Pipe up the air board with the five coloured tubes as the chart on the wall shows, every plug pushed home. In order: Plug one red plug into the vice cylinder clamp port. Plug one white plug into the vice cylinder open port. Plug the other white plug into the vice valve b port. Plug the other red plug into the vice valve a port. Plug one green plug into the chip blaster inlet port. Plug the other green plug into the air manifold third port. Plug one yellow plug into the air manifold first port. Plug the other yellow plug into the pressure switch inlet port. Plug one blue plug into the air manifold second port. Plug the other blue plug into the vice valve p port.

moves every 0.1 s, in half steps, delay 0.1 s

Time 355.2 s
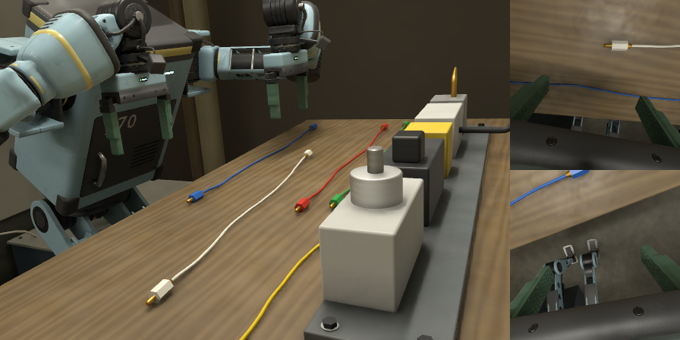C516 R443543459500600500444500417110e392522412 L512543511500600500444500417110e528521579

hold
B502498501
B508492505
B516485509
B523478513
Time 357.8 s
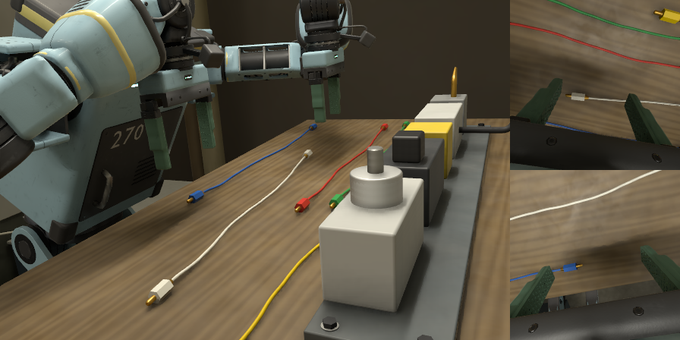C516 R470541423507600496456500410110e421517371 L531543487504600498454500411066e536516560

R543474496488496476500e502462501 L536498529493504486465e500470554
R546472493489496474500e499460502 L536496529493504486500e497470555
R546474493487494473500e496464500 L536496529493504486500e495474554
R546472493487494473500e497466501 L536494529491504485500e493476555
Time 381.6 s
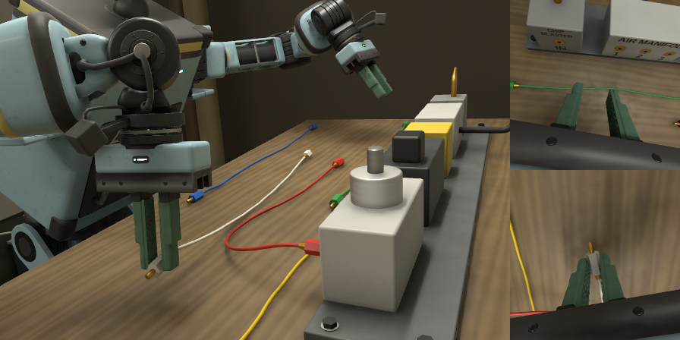C516 R468555364496599483403500524015e394510367 L567539517547582467443500418031e523513607

R525478502500468500500
R527482507500468500500e519486501
R531484508500468500500
R533488509500468500500
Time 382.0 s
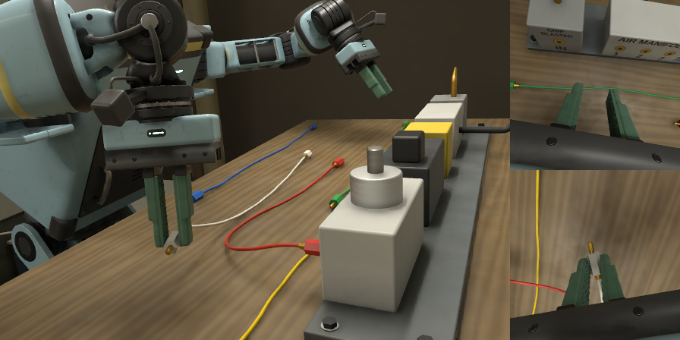C516 R473550365499599483400500500015e398507368 L567538517547582467443500418031e523512608

R530492510500468500500
R532490513500468500500
R533492513500468500500
R533496513500468500500
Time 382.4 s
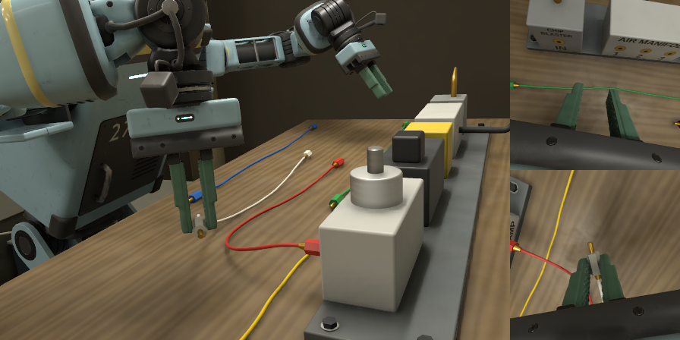C516 R480548367503599483403499476015e404507368 L567539517547582467443500418031e523512608

R533498513500468500500
R533498513501468498500
R534500518501468498500
R533502520498468499500e525494503
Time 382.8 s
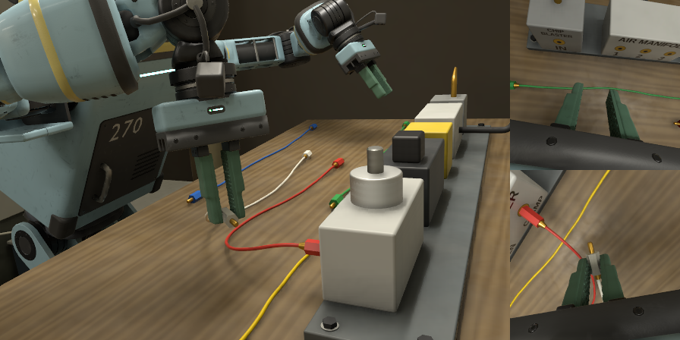C516 R487547370508599485411500453015e409507369 L567539517547582467443500418031e523512608

R534504522498468499500
R535502525500468500500
R536502528500468500500
R536508528500468500500
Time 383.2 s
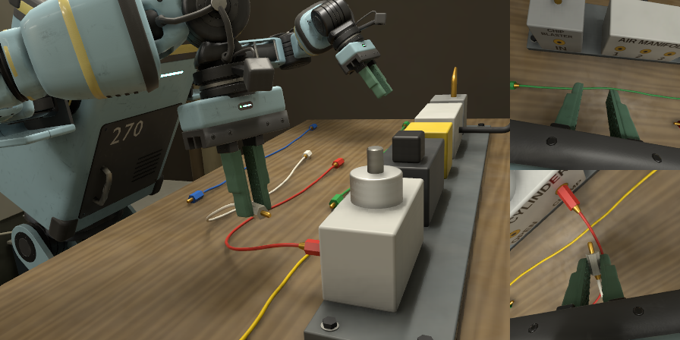C516 R495548376511598487425500433015e415507370 L567539517547582467443500418031e523513607

R539510526500470500500
R543510526500470500500
R545514522500470500500
R543516517500474500500
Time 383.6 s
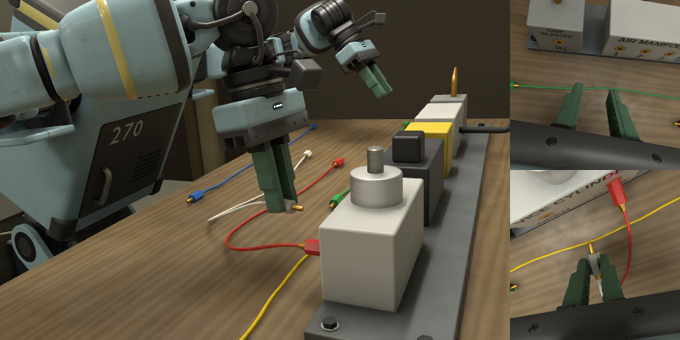C516 R504550381514599490443499418015e423508372 L567539517547582467443500418031e523513607

R537518509501482498500
R533516503501488498500
R522514498500492500500e519498507
R513508499
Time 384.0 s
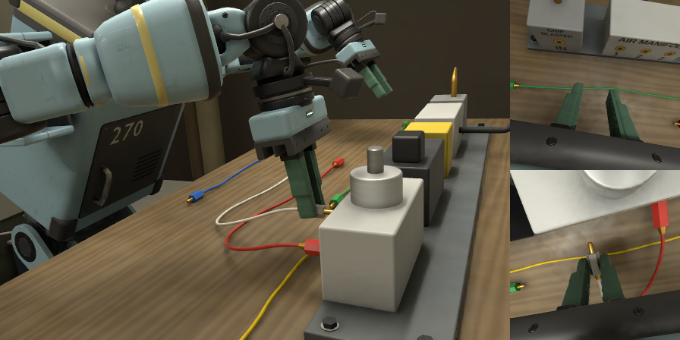C516 R512554383515599492454500411015e428509374 L567539517547582467443500418031e523513607

R506502500
hold
hold
R503500499
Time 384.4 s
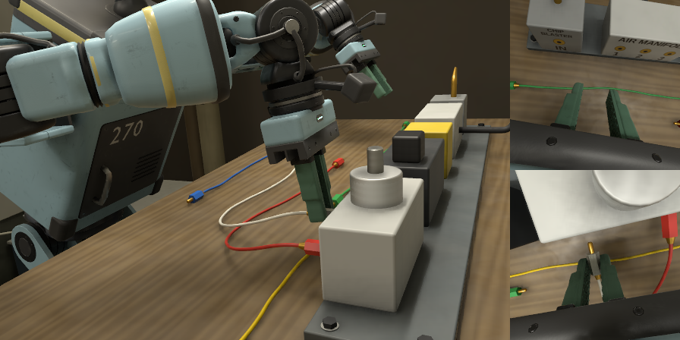C516 R513554383515599492455500411015e429509375 L567539517547582467443500418031e523513607

R507500499
R510500497
R510500497
R508500497
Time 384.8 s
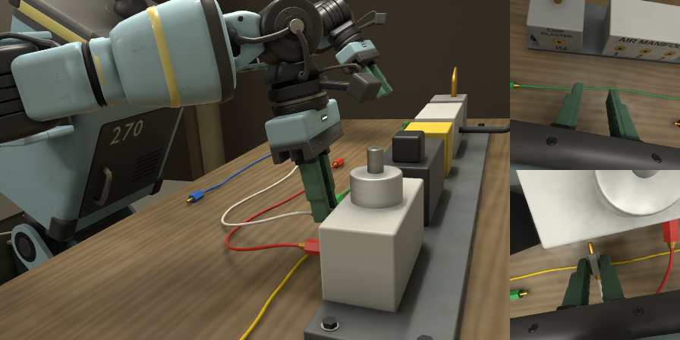C516 R515554383515599492455500411015e431509375 L567539517547582467443500418031e523513607

R508500497
R508498497
R508498497
R508500497
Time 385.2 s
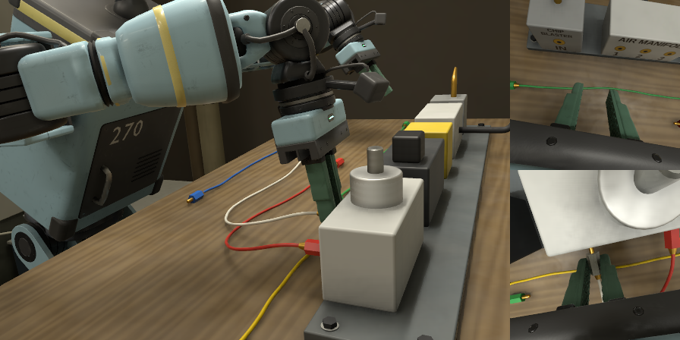C516 R516554382515599492455500411015e432509376 L567539517547582467443500418031e523513607

R509500495
R509500495
R511500494
R510500496
